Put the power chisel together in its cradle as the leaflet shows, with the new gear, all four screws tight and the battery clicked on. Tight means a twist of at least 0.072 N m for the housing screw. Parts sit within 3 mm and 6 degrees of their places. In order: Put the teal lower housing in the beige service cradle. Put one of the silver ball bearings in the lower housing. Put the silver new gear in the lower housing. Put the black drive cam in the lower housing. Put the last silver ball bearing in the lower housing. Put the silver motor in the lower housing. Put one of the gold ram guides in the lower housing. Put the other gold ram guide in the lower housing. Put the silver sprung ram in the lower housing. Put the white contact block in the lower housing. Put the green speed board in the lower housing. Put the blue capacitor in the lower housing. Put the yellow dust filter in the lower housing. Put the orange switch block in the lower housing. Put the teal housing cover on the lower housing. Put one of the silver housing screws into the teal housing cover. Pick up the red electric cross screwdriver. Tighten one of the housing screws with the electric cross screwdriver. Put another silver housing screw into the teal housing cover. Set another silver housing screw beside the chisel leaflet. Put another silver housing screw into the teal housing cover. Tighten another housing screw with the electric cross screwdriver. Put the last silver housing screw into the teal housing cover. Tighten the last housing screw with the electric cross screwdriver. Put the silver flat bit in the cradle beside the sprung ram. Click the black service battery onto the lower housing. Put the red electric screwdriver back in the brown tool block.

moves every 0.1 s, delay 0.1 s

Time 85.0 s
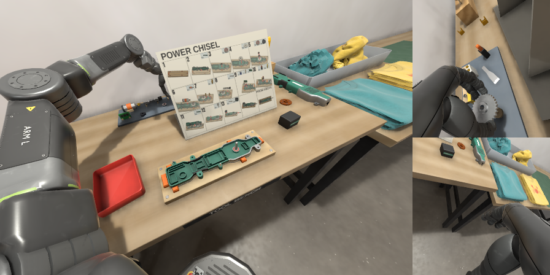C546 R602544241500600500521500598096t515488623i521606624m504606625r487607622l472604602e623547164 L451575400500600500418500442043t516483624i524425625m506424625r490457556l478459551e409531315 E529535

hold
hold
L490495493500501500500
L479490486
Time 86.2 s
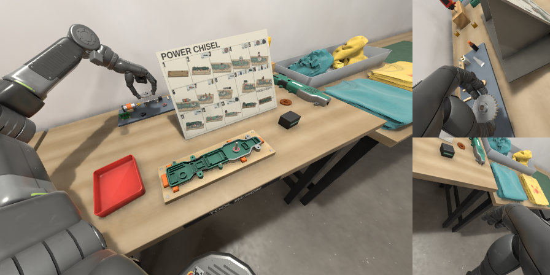C546 R602544241500600500521500598096t515488623i521606624m504606625r487607622l472604602e623546164 L428564372501600500413501450043t516482624i524425625m506424625r490457556l478459551e383540294 E529535

L498494447499506501500
L499491449499505501500
L500492449499506500500
L502495449499507500500e492529485
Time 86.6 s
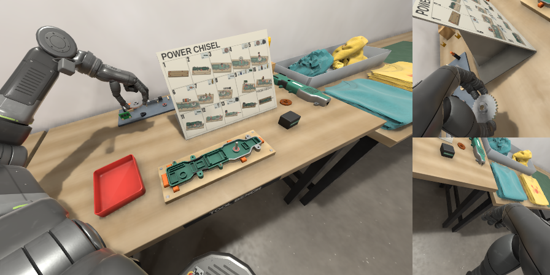C546 R602544241500600500521500598096t515488623i521606624m504606625r487607622l472604602e623547164 L428562353500600501410501456043t516482624i524426625m506424625r490457556l478459551e376556286 E529535

L513497454499508500500
L526498458498510500500
L536498464499513500500
L541499467499514501500
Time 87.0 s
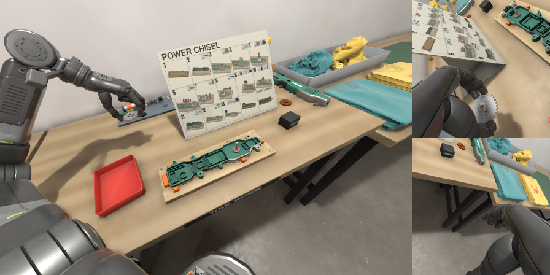C546 R602544241500600501521499598096t515488623i521606624m504606625r487607622l472604602e623547164 L435562335501600500405501468043t516483624i524426625m506424625r490457556l478459551e375561283 E529535

L541499469499514500500
L541499469499514500500
L541498469499513499500
L543498470499514499500
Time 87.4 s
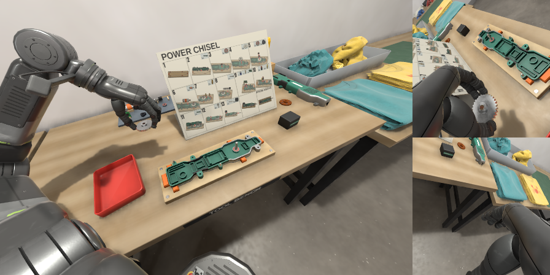C546 R602545241500600500521500598096t515488623i521606624m504606625r487607622l472604602e623547164 L452562323500600500401500487043t516482624i524426625m506424625r490457556l478459551e376555286 E529535

L545501477499515500500
L547504486499515500500
L548506494500515499500e521458521
L549508498500516499500
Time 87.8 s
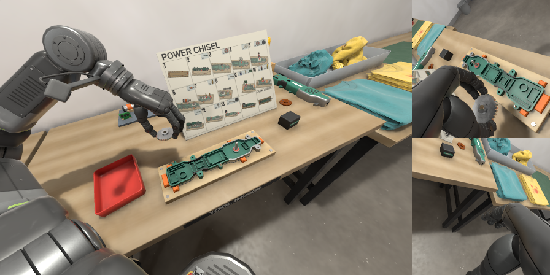C546 R602545241500600501521499598096t515488623i521606624m504606625r487607622l472604602e623547164 L473563315499600500401499511042t516482624i524426625m506424625r490457556l478459551e382539293 E529535

L550509501499516499500
L551510503499515499500
L551511503500515499500t499487498i498506499m501507498
L550512502500515499500
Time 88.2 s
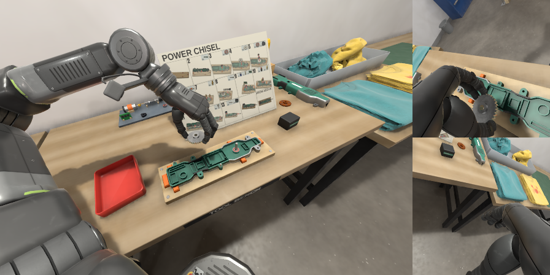C546 R602545241500600500521500598096t515488623i521606624m504606625r487607622l472604602e623547164 L491567316499600499405499530042t516482624i524426625m506424625r490457556l478459551e399524305 E529535

L550515503500514499500
L547519506500512498500
L536519507500509499500
L522516506500505499500
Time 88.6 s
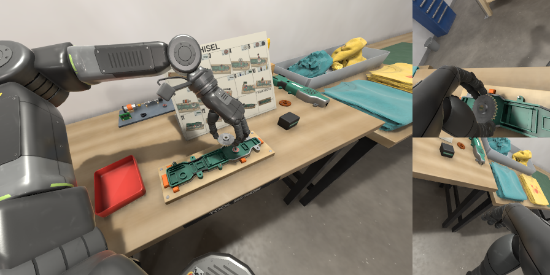C546 R602545241500600500521500598096t515488623i521606624m504606625r487607622l472604602e622547164 L511575318499600499413499549043t514482624i523426625m507424625r490457556l478459551e418520315 E529535

L510508503
L502503500
Lt502487498
hold
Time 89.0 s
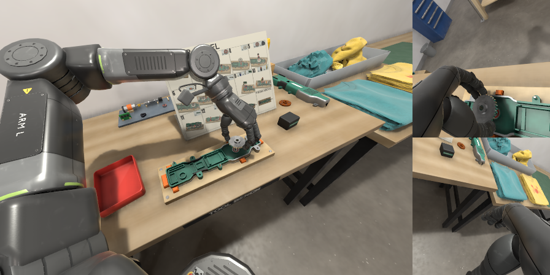C546 R602545241500600501521499598096t515488623i521606624m504606625r487607622l472604602e622547164 L514578319500600499413500550043t514482624i523426625m507424625r490457556l478459551e421521317 E529535

hold
hold
hold
L498499500
hold
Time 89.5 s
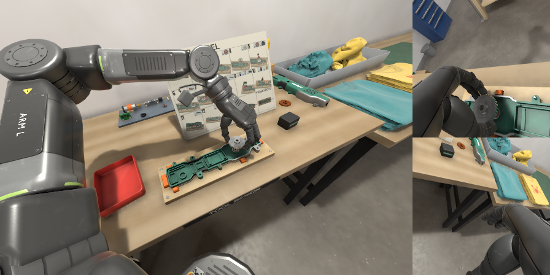C546 R602545241500600500521500598096t515488623i521606624m504606625r487607622l472604602e622547164 L514578319500600499413500550043t515483624i523426625m507425625r490457556l478459551e420521317 E529535

hold
L499498500
hold
L499499499501500500500
L498499499502500499500
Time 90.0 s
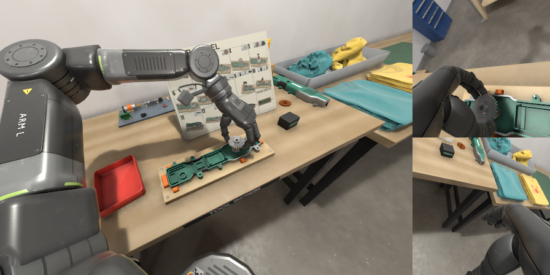C546 R602545241500600500521500598096t515488623i521606624m504606625r487607622l472604602e622547164 L514578319500600500413500550043t515483624i523426625m507425625r490457556l478459551e420521316 E529535

L498500499
L498500499501500499500
L499501499
L499501499
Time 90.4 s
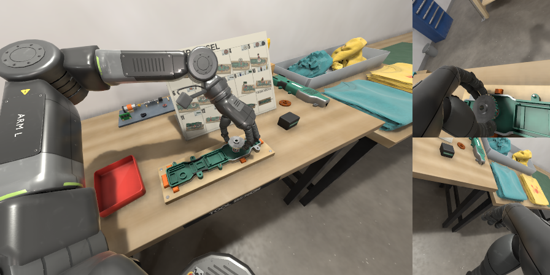C546 R602545241500600500521500598096t515488623i521606624m504606625r487607622l472604602e622547164 L514578319501600501413500550043t515483624i523426625m507425625r490457556l478459551e420521316 E529535

L499501499
L499502499
L499502499
L499502499
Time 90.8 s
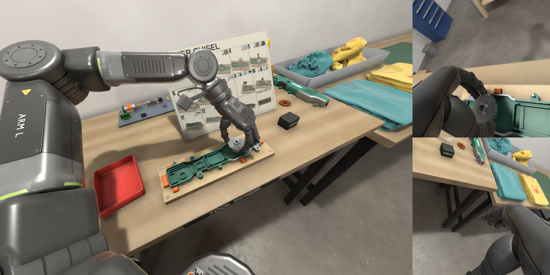C546 R602545241500600500521500598096t515488623i521606624m504606625r487607622l472604602e622547164 L514579319501600501413500550043t515483624i523426625m507425625r490457556l478459551e420521316 E529535

L498502499
hold
L499500499
L499500499
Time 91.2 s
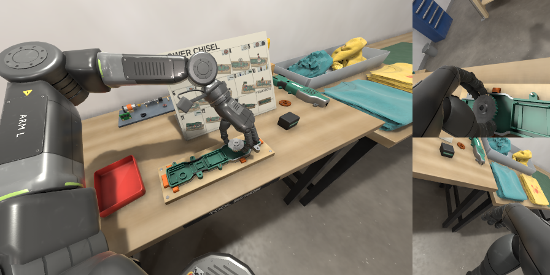C546 R602545241500600500521500598096t515488623i521606624m504606625r487607622l472604602e622547164 L514580319501600501413500550043t515483624i523426625m507425625r490457556l478459551e419521316 E529535

hold
hold
Lt500487498i500506499
hold
hold
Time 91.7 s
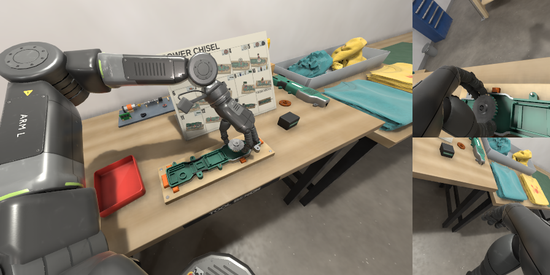C546 R602545241500600500521500598096t515488623i521606624m504606625r487607622l472604602e622547164 L514581319501600501413500550042t515483624i524426625m507424625r490457556l478459551e419522317 E529535

L498498499
hold
hold
hold
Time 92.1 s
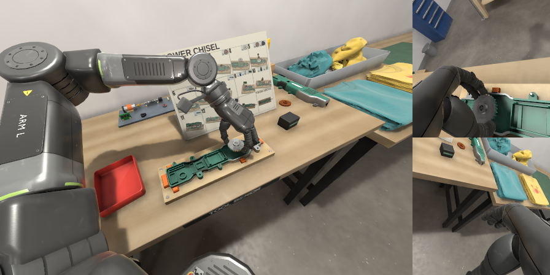C546 R602545241500600500521500598096t515488623i521606624m504606625r487607622l472604602e622547164 L513580319501600501413500550042t514482624i524426625m507424625r490457556l478459551e419522316 E529535

L499500499
L499502499
L499504499
L499505499
L499504499
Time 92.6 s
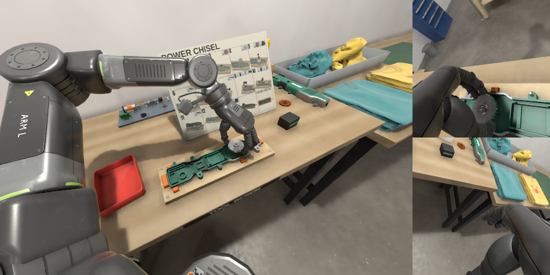C546 R602545241500600501521500598096t515488623i521606624m504606625r487607622l472604602e622547164 L514583319501600501413500550042t514482624i524426625m507424625r490457556l478459551e419522317 E529535

L499503499
hold
L499500499
Lt502487498m499507498
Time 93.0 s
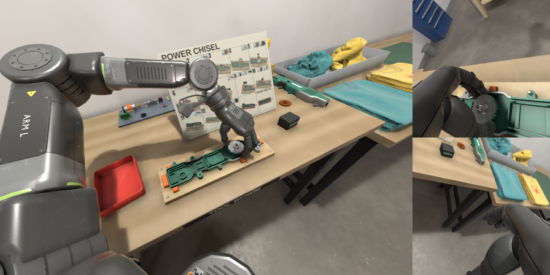C546 R602545241500600500521500598096t515488623i521606624m504606625r487607622l472604602e622547164 L514583319501600501413500550042t514482624i524426625m507424625r490457556l478459551e420522317 E529535

hold
Lt502490499i499504500m500506499
Lt500497500i500501500m501502500
Lt499500500i500499500m501499500
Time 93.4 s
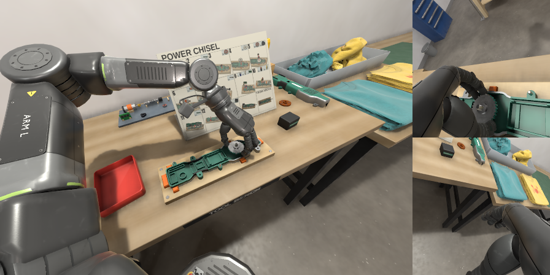C546 R602545241500600500521500598096t515488623i521606624m504606625r487607622l472604602e622547164 L514583319501600501413500550043t515483624i524425625m506424625r490457556l478459551e420522317 E529535

Lt499501500i500499500m500499500
Lt500502500i500498500m500498500
Lt500502500i500498500m500498500
Lt500505500i500494500m500494500r500501502l500501501
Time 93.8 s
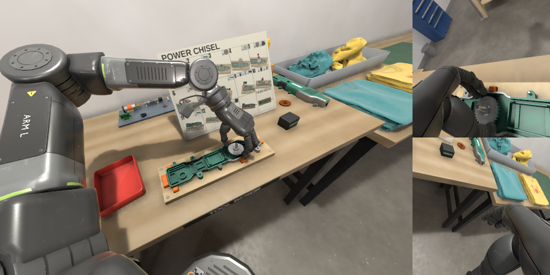C546 R602545241500600501521500598096t515488623i521606624m504606625r487607622l472604602e622547164 L514583318501600501413500550048t514485624i524423625m507422626r490457556l478459551e420522317 E529535

Lt500507500i500492500m500493500r500504504l501503503
Li500493500r500501505l500502505
Lr500501503l500501503
Lt501501500r500499504l500500502
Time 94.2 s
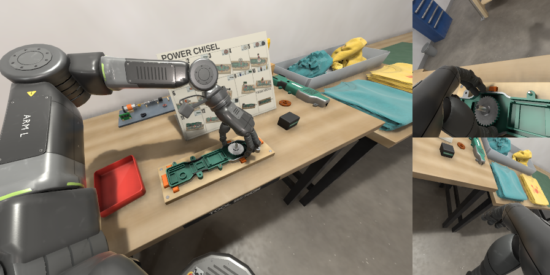C546 R602545241500600500521500598096t515488623i521606624m504606625r487607622l472604602e622547164 L514583319501600501413500550061t514492625i524415625m507415625r490459561l478461555e420522317 E529535

Ll501500502
Lr500499503
Lr500500502
Ll500500502
Lr500501501
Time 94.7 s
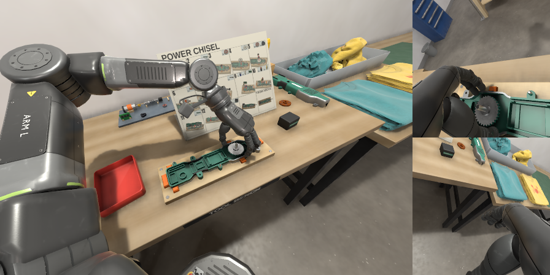C546 R602545241500600500521500598096t515488623i521606624m504606625r487607622l472604602e622547164 L514583319501600501413500550062t515492624i524415625m507415625r490459565l479461559e420522317 E529535

Lr500501501
L499498499r500501501l500500501
L498492499
L498485499
L497478500500499500500
L495474500500498500500
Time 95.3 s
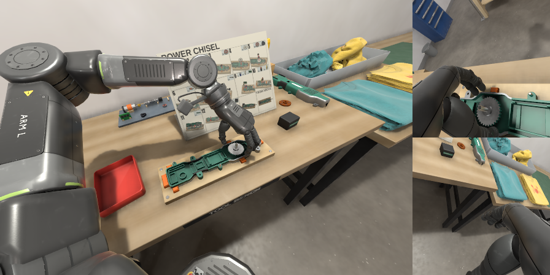C546 R602545241500600500521500598096t515488623i521606624m504606625r487607622l472604602e622547164 L513578318501600501413500550062t515492624i524415625m507415625r490460566l479461559e419521316 E529535

L489474499499494500500
L482477499499489500500
L475482498499486501500
L473485497499486501500
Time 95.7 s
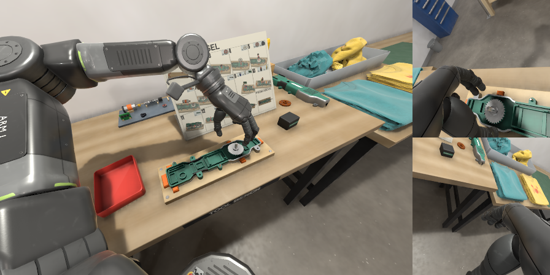C546 R602545241500600500521500598096t515488623i521606624m504606625r487607622l472604602e622547164 L508570318501600500408500540062t515492624i524415625m507415625r490460566l479461559e411518311 E529535

L478489497499489500500
L486493498500493500500
L493497499500496500500
hold
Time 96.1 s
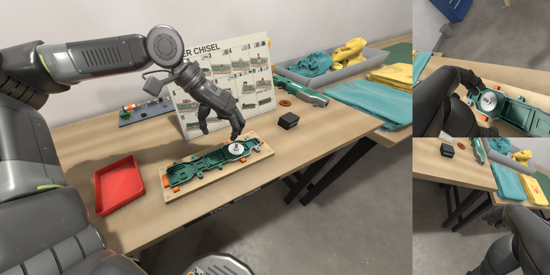C546 R602545241500600501521500598096t515488623i521606624m504606625r487607622l472604602e623547164 L501566317500600500404500527062t515492624i524415625m507415625r490460566l479461559e404519306 E529535

hold
hold
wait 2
Lt500502500i499497500m499505498
Lt500508501i497490501m498519490
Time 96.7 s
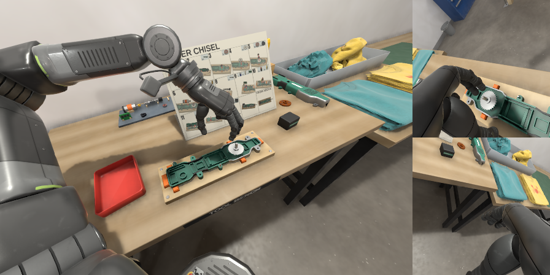C546 R602545241500600501521500598096t515488623i521606624m504606625r487607622l472604602e623547164 L500566317500600500403501526062t515492625i524414625m507416625r490460566l479461559e404519306 E529535

Lt500515500i494484500m499538469
Lt500517498i494485498m500534460
Lt500512498i494490498m502519463
hold
